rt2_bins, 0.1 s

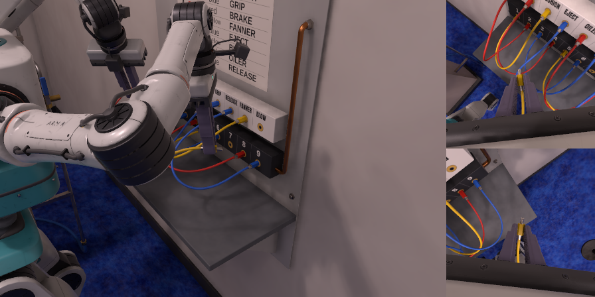R 396 -349 276, 9 -8 -99, -67 -74 0, 14. L 383 -12 284, 32 29 -90, 74 -68 4, 14. Camera 7 -901 687, 52 67 -53, 80 -61 1

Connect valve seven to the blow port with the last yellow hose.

0 135 129 129 127 128 139 255 135 120 129 126 125 117 255
